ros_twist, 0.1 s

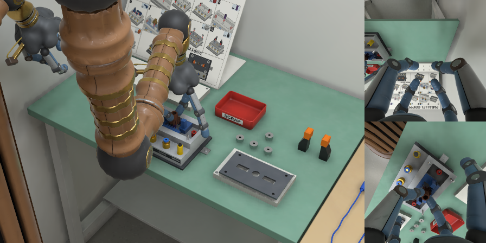R 522 8 93, 0 1 -100, 100 -3 0, 13, tips 0 -16 178, 116 0 177, 0 16 178, -116 0 177. L 380 304 221, 46 6 -88, -72 61 -33, 50, tips 0 35 179, 35 0 179, 0 -35 179, -34 0 179. Base. Camera -348 -800 1102, 56 50 -66, 67 -74 0

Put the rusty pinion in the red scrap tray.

right_twist: {linear: {x: 0.000, y: -0.002, z: 0.021}, angular: {x: 0.00, y: 0.00, z: 0.00}}
right_gripper: {position: 0.000}
right_thumb: {thumb_x: 0.000, thumb_y: 0.000, thumb_z: 0.000}
right_index: {index_x: 0.000, index_y: 0.000, index_z: 0.000}
right_middle: {middle_x: 0.000, middle_y: 0.000, middle_z: 0.000}
right_ring: {ring_x: 0.000, ring_y: 0.000, ring_z: 0.000}
left_twist: {linear: {x: 0.000, y: 0.000, z: 0.000}, angular: {x: 0.00, y: 0.00, z: 0.00}}
left_gripper: {position: 0.049}
left_thumb: {thumb_x: 0.000, thumb_y: 0.000, thumb_z: 0.000}
left_index: {index_x: 0.000, index_y: 0.000, index_z: 0.000}
left_middle: {middle_x: 0.000, middle_y: 0.000, middle_z: 0.000}
left_ring: {ring_x: 0.000, ring_y: 0.000, ring_z: 0.000}
cmd_vel: {linear: {x: 0.000, y: 0.000}, angular: {z: 0.00}}
